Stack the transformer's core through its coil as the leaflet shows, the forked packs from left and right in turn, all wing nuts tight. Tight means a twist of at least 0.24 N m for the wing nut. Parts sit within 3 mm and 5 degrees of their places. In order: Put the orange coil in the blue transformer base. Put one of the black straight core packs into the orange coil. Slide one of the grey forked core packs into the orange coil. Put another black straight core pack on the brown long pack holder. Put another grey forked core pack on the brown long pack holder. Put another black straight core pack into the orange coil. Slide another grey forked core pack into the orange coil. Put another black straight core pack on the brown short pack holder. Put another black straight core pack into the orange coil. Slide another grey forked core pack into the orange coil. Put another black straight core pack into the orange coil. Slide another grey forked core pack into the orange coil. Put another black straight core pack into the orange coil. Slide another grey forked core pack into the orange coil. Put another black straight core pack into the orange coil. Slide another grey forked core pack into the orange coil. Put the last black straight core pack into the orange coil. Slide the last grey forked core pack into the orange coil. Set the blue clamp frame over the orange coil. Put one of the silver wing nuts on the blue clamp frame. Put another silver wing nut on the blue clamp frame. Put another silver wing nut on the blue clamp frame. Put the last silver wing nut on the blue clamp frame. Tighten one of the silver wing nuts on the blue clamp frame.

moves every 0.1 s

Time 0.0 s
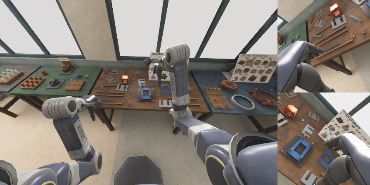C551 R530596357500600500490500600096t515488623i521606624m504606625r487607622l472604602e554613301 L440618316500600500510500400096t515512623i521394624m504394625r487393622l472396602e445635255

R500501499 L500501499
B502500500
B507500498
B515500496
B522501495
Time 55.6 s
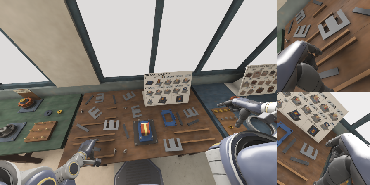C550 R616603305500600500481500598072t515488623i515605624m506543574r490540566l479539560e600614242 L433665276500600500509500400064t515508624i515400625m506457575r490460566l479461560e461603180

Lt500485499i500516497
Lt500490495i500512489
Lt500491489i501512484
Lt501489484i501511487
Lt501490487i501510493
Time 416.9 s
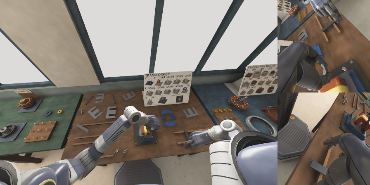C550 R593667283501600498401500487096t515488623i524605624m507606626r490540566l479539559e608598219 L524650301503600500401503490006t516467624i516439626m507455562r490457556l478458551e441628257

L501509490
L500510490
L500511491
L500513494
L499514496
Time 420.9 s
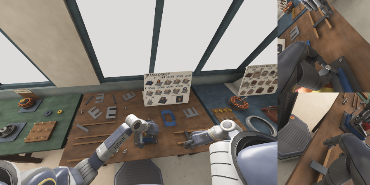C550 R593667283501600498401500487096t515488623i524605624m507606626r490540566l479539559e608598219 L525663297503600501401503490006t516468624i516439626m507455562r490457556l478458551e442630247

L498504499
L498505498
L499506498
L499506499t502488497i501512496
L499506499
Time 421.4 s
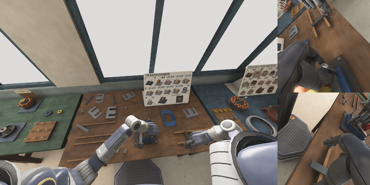C550 R593667283501600498401500487096t515488623i524605624m507606626r490540566l479539559e608598219 L524666297503600501401503490006t515468624i516439626m507455562r490457556l478458551e442630245

L499506499
L499505499
L499503499
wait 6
Lt502490497i501510497
Lt501496499i501504499
Lt500501500i500499500
Lt500502500i500498500
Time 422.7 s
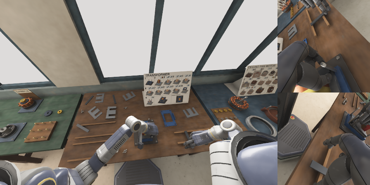C550 R593667283501600498401500487096t515488623i524605624m507606626r490540566l479539559e608598219 L524667297502600500401502490007t515468624i515437626m507455562r490457556l478458551e442630245

Lt500504500i500498500
Lt500505500i500497499
Lt500506500i500496499m500501504r500502504l501502502
Lt500506501m500501506l500501503
Li500499500m500500506r500502507l501502505
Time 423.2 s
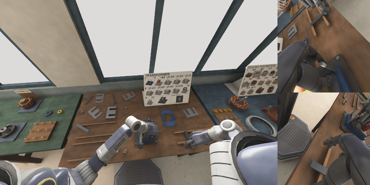C550 R593667283501600498401500487096t515488623i524605624m507606626r490540566l479539559e608598219 L524667297502600500401502489014t515473624i515432625m507456567r490459559l478459553e442630245

Lt500504500m500500506r500500504l500501504
Lm500500505r500500504
Lm500501504r500500502l500500502
Lm500500502r500500502
Lm500500502r500500502l500500502
Lt499501501
Lr500501501
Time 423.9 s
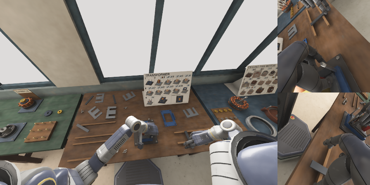C550 R593667283501600498401500487096t515488623i524605624m507606626r490540566l479539559e608598219 L524667297502600500401502489016t515475624i515433625m507457574r490459565l478460559e442630245

Lr500501501l501501501
Lt499500500
L499502500t499500500
L499499500
L499493499
L499486499t500499500
L499481498
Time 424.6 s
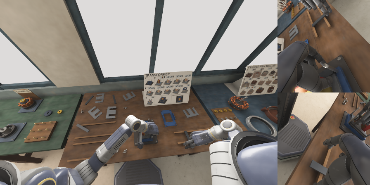C550 R593667283501600498401500487096t515488623i524605624m507606626r490540566l479539559e608598219 L524664297502600500401502489015t514475625i515433625m507457574r490460566l479461560e442630246

L500479498e496498513
L500479499
L499480500
L499482498
L499486498
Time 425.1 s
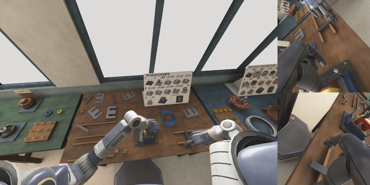C550 R593667283501600498401500487096t515488623i524605624m507606626r490540566l479539559e608598219 L524652297503600501401503489014t514474624i515433625m507457574r490460566l479461560e441629251

L500491498
L500495499
hold
hold
hold
hold
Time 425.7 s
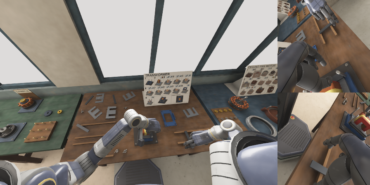C550 R593667283501600498401500487096t515488623i524605624m507606626r490540566l479539559e608598219 L524649297503600500401503490014t514474624i515433625m507457574r490460566l479461560e441628253

L490500504499496500500t501505500i500494500
L479500509499491499500
L471500513499487498500
L466501515498484498500
L463500516498483499500
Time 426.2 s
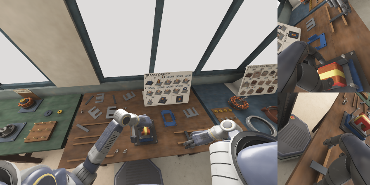C550 R593667283501600498401500487096t515488623i524605624m507606626r490540566l479539559e608598219 L511649304505600498405505468022t515479624i515427625m507457574r490460566l479461560e441630243

L462500515498483499500
L463500516498484499500
L463500517498484499500
L463499517498483499500
L463499517498483498500
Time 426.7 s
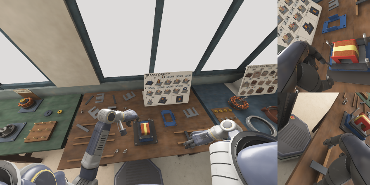C550 R593667283501600498401500487096t515488623i524605624m507606626r490540566l479539559e608598219 L491648313509600497421505439022t515479624i515427625m507457574r490460566l479461560e445631234

L465504518498483498500
L468511519498483499500
L470513520498484499500
L471513520498484498500
L471513520498483498500
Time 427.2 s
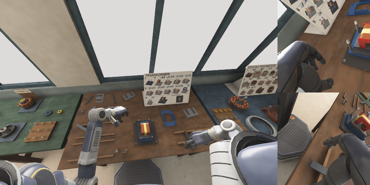C550 R593667283501600498401500487096t515488623i524605624m507606626r490540566l479539559e608598219 L474654324514599496444504417022t515479624i515427625m507457574r490460566l479461560e446631234

L470513520498483499500
L470512520498483499500
L470511520498483498500
L471510519499483498500
L471511519499483499500
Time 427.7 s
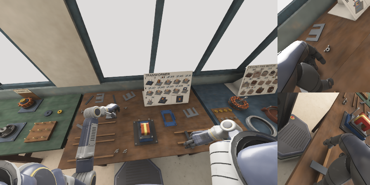C550 R593667283501600498401500487096t515488623i524605624m507606626r490540566l479539559e608598219 L459660336519598497473502404022t515479624i515427625m507457574r490460566l479461560e443631238

L471512519498484499500
L471512520498484498500
L472511519499484498500
L475510517499486499500
L482508512499490499500
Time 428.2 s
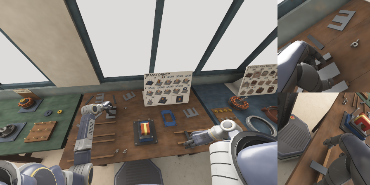C550 R593667283501600498401500487096t515488623i524605624m507606626r490540566l479539559e608598219 L444665346522597499501499400022t515479624i515427625m507457574r490460566l479461560e439630244

L489505507499493500500
L494503503
hold
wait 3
Lt499502500i499497501
Lt499511502i499487502
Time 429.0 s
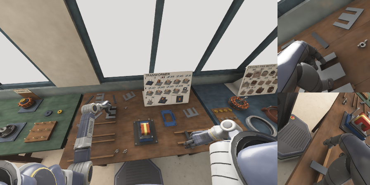C550 R593667283501600498401500487096t515488623i524605624m507606626r490540566l479539559e608598219 L442666348522598499506498400023t515479624i515426625m507457574r490460566l479461560e438629246

Lt500523501i500476501
Lt501527499i501474498
Lt501522497i501481497
hold
hold
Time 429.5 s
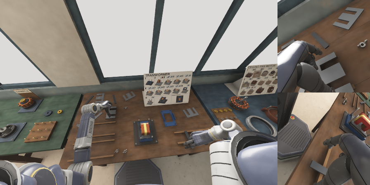C550 R593667283501600498401500487096t515488623i524605624m507606626r490540566l479539559e608598219 L442666348522598499506498400069t515510624i515396624m507457574r490460566l479461560e438629246

hold
hold
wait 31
L499503499t500495501i500504501
L499505498t500486501i500516500
L500506498t500485500i500518497
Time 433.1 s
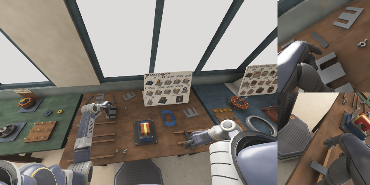C550 R593667283501600498401500487096t515488623i524605624m507606626r490540566l479539559e608598219 L442667348522598499505498400063t516506624i515401625m507457574r490460566l479461560e438629246

L500507499t500487496i500515492
L499508499t500490490i501513484
L499508499t500488484i501511487
L499507498t500491486i501509492
L499507498t500491492i500503498
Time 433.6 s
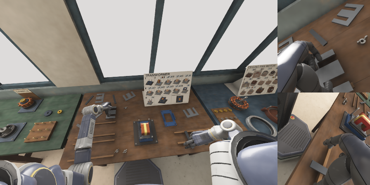C550 R593667283501600498401500487096t515488623i524605624m507606626r490540566l479539559e608598219 L442671347522598499505498400029t516485609i517425608m507457574r490460566l479461560e439630245

L499505498t500497497i500502500
L500504498t501496499i500501500
Lt500499499i500502499r500500499
Lt500498500i500501500r500500499
Lt500499500i500502500
Li500499500r500500501
Li500499500r500500501
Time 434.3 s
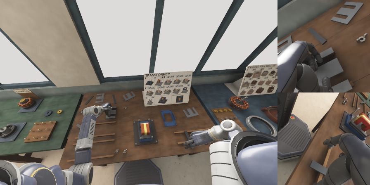C550 R593667283501600498401500487096t515488623i524605624m507606626r490540566l479539559e608598219 L442672347522598499506498400022t516479606i517428607m507457574r490460566l479461560e439630244

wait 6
L499501499
L499502500
L499504500
L499505500501500499500
L499505499
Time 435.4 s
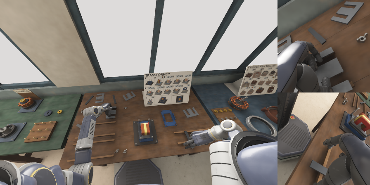C550 R593667283501600498401500487096t515488623i524605624m507606626r490540566l479539559e608598219 L442674347523597500506499400022t516479606i517427608m507457574r490460566l479461560e439630245

L499505499
L499505500
L499505500
L499505500
L500505500
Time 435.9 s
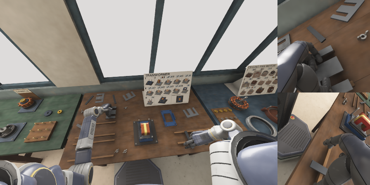C550 R593667283501600498401500487096t515488623i524605624m507606626r490540566l479539559e608598219 L442676348523597500506499400022t516479606i517427608m507457574r490460566l479461560e439630245

L500504500
hold
L499501499
L499501499
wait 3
L500501499
L500502499
L500503499
L500503499
hold
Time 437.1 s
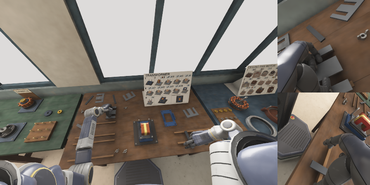C550 R593667283501600498401500487096t515488623i524605624m507606626r490540566l479539559e608598219 L442677348523597500506499400022t516479606i517427607m507457574r490460566l479461560e439630245

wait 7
Lt501495500i501505500
hold
Lt500497500
Lt500499500i500501500
Lt500495498i500504498m500500498r500500498l500499498
Lt501492498i501508497m500500497r500500497l501500497
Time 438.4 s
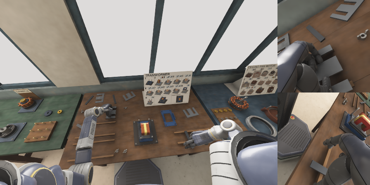C550 R593667283501600498401500487096t515488623i524605624m507606626r490540566l479539559e608598219 L442677348523597500506499400020t517478606i517430607m507457573r490460565l479461559e439630245

Lt501491498m500500497l501500497
Li502509497m500500497r500500497l501500497
Li501509497m500500497r500500497
Lm500500497r500500497l500500498
Lm500500497r500500497l500500498
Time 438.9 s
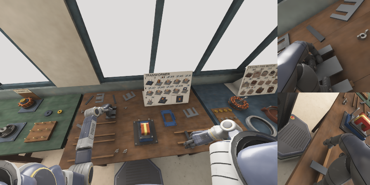C550 R593667283501600498401500487096t515488623i524605624m507606626r490540566l479539559e608598220 L442677348523597500505499400020t517478607i517430608m507457568r490460561l479461555e439630245

L499501499
L499500499t501491497m500500497r500499497l500499498
L500499499
L500497499m500500497l500499498
L499495499
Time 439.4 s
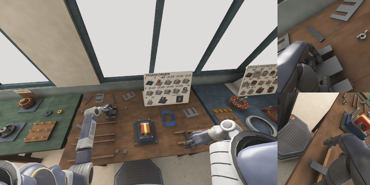C550 R593667283501600498401500487096t515488623i524605624m507606626r490540566l479539559e608598219 L442676348523597500505498400020t517478607i517430608m507456564r490459558l479460552e439630244

L499495499m500499498r499499499l500499499
hold
hold
Lt500491497m500499500r500499499l500499500
hold
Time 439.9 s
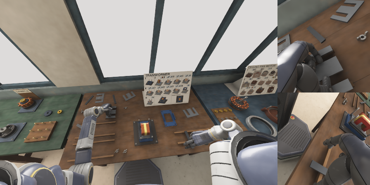C550 R593667283501600498401500487096t515488623i524605624m507606626r490540566l479539559e608598219 L442676348523597500506498400020t517478607i517430608m507455563r490458556l478458551e439630244

hold
hold
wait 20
L504497495501499499500
L509493490501499498500
L513490486501499497500t500492497i502508497r500499499
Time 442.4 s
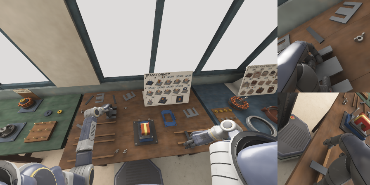C550 R593667283501600498401500487096t515488623i524605624m507606626r490540566l479539559e608598219 L444674346524597501506499400020t517478607i517430608m507455563r490458556l478458551e441630242

L515489483502499496500t500491497i502509497
L517493480501499497500i502509496
L518498479
L519499479i501509496
L519499479
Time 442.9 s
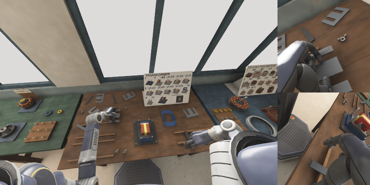C550 R593667283501600498401500487096t515488623i524605624m507606626r490540566l479539559e608598219 L454671336528596503508500400020t516478607i518430608m507455563r490457556l478458551e449631231

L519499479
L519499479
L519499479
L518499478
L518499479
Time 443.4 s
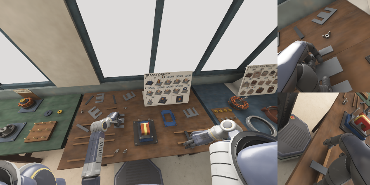C550 R593667283501600498401500487096t515488623i524605624m507606626r490540566l479539559e608598219 L465670324528596503508500400020t516478607i517430608m507455563r490457556l478458551e456628220

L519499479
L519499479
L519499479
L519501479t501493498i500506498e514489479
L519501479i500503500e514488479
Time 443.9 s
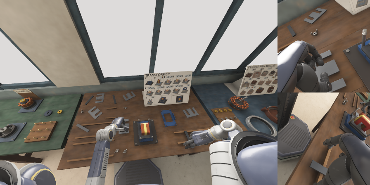C550 R593667283501600498401500487096t515488623i524605624m507606626r490540566l479539559e608598220 L476670313528596503508501400007t517469604i518439604m507455563r490457556l478458551e463624208

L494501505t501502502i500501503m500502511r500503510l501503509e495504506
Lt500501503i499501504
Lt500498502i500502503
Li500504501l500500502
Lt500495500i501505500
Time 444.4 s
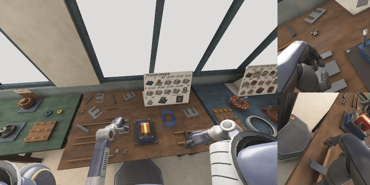C550 R593667283501600498401500487096t515488623i524605624m507606626r490540566l479539559e608598219 L474670315528596502508500400002t518466607i518442608m507457574r490460566l479461560e462625209

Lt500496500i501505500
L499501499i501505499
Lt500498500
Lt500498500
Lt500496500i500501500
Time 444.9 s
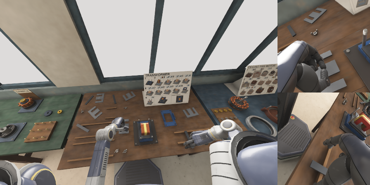C550 R593667283501600498401500487096t515488623i524605624m507606626r490540566l479539559e608598219 L474670315528596502508500400000t518462607i519448608m507457574r490460566l479461560e462625210

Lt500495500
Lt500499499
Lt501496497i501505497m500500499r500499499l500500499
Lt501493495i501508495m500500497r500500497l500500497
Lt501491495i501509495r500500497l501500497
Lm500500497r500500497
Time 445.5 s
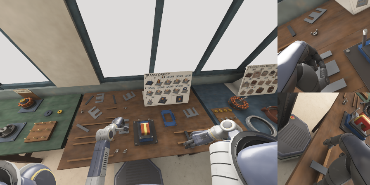C550 R593667283501600498401500487096t515488623i524605624m507606626r490540566l479539559e608598220 L474670315528596502508500400000t518460606i520449607m507457571r490460563l479461557e462625210

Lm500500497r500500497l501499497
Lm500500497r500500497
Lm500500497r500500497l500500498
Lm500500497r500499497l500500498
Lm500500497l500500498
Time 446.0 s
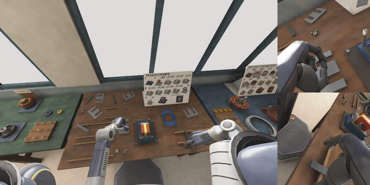C550 R593667283501600498401500487096t515488623i524605624m507606626r490540566l479539559e608598220 L474670315528596502508500400000t517459606i522450607m507457567r490460559l479460554e462625210

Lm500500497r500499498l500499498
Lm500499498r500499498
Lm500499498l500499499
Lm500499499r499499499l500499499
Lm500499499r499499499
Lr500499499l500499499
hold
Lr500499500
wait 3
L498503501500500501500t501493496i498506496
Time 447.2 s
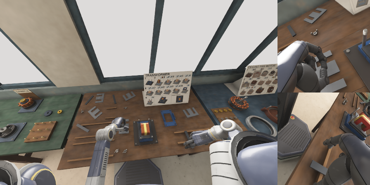C550 R593667283501600498401500487096t515488623i524605624m507606626r490540566l479539559e608598220 L474670315528596502508500400000t517459606i522450607m507455563r490457556l478458551e462625210

L497506504500500502500t501501500i498499498m500501504r500501502l500501501
L496508506499500502500t500513501i495483501m500501508r500502506l501502505
L495509506499500503500t499519500i494478501m499499508l501502508
L496511505499501503500t499517501i496481501m499500506r500501504
L498511504499501502500i497490500m500501505r500500502l500501504
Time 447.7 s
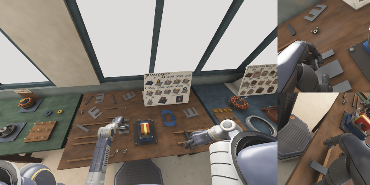C550 R593667283501600498401500487096t515488623i524605624m507606626r490540566l479539559e608598219 L472674318523597501507499400018t517476607i518431608m506455571r490459562l479460558e459626213

L499509502t500503500i499496500r500500502
L499506500r500500502
L499503500r500500502
Lr500500502
L499501499
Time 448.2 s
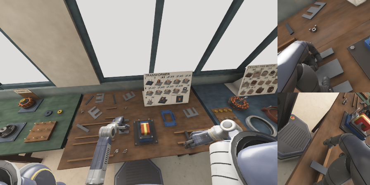C550 R593667283501600498401500487096t515488623i524605624m507606626r490540566l479539559e608598219 L472676318523597500507498400022t517479607i517427608m506457575r490459565l479461559e458627215

Lr500501501
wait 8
L499502499
L499504499
L499505499
L499504499
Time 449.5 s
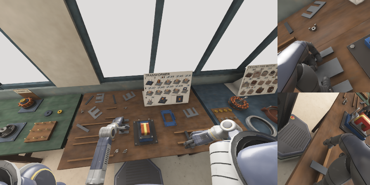C550 R593667283501600498401500487096t515488623i524605624m507606626r490540566l479539559e608598219 L472678318523597500507499400022t517479607i517427608m506457575r490460566l479461559e459627214

L499504499
L499505499
L500506499
L500505499
L499504500
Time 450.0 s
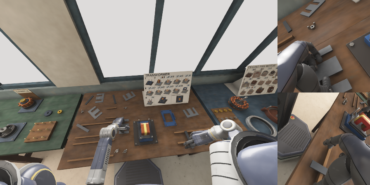C550 R593667283501600498401500487096t515488623i524605624m507606626r490540566l479539559e608598219 L472680318523597500507499400022t517479607i517427608m506457575r490460566l479461559e459627214

L499503500
L499503499
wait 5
L500502499
L500503499
L500503499
Lt500501500
hold
hold
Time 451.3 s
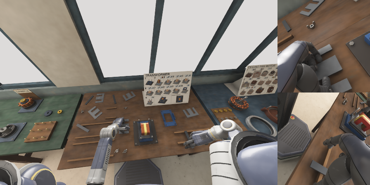C550 R593667283501600498401500487096t515488623i524605624m507606626r490540566l479539559e608598220 L472681318523597500507498400022t517479606i517427608m506457575r490460566l479461559e458627215

hold
hold
hold
hold
Lt500501501
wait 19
Lt501495501i501505500
Li500505500
Lt501495500i500502500
Lt500501499
Lt500497498i501505498m500500498r500500499l500500499
L499503499m500500497r500500498l500499498
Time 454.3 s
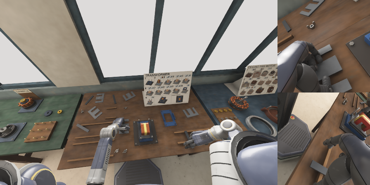C550 R593667283501600498401500487096t515488623i524605624m507606626r490540566l479539559e608598220 L472681319523597500507499400020t517477606i517429608m506457574r490460566l479461559e458627215

Lm500500497r500500497
Lt500496499m500500497r500500497l501499497
hold
Lt500494499i501507498m500500497r500500497l500500498
Lm500500497l500500498
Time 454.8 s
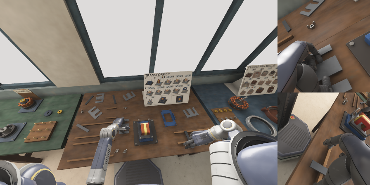C550 R593667283501600498401500487096t515488623i524605624m507606626r490540566l479539559e608598219 L472681319523597500507499400020t517477606i517429608m507457569r490460561l479460555e458627215

hold
Lt500492498i501509497m500500497r500499498l500499498
hold
hold
Lt500491498i501510497m500499498r500499498l500499498
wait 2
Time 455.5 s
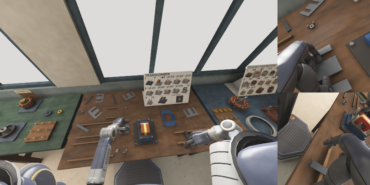C550 R593667283501600498401500487096t515488623i524605624m507606626r490540566l479539559e608598219 L472681319523597500507499400020t517477607i517429608m507456564r490458557l478458552e458627215

L499495499m500499498r500499499
L498489498
L490488498
L481491496500499500500
L476495495
